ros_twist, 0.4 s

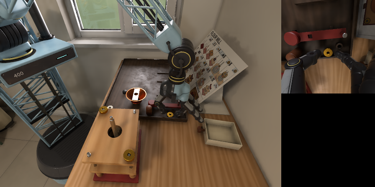R 773 261 892, 0 0 -100, 93 36 0, 37, tips 0 -32 176, 30 125 157, 0 29 178, -30 125 157. Camera 912 -141 1364, -46 60 -66, 81 59 -3

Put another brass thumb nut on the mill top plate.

twist: {linear: {x: 0.001, y: -0.001, z: -0.023}, angular: {x: 0.00, y: 0.00, z: 0.00}}
gripper: {position: 0.037}
thumb: {thumb_x: 0.000, thumb_y: 0.000, thumb_z: 0.000}
index: {index_x: 0.000, index_y: 0.000, index_z: 0.000}
middle: {middle_x: 0.000, middle_y: 0.000, middle_z: 0.000}
ring: {ring_x: 0.000, ring_y: 0.000, ring_z: 0.000}
